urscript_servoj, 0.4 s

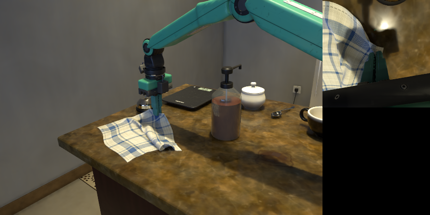R joints 3 59 55 64 0, 634 -31 1037, 3 0 -100, -5 -100 0, 2. Camera 38 559 1386, 65 -66 -37, -73 -68 -7
servoj([0.0496, 1.0352, 0.9551, 1.1254, -0.0008])
rq_move(250)

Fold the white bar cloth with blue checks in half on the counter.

servoj([-0.0096, 0.9375, 1.0301, 1.0426, 0.3483])
rq_move(248)
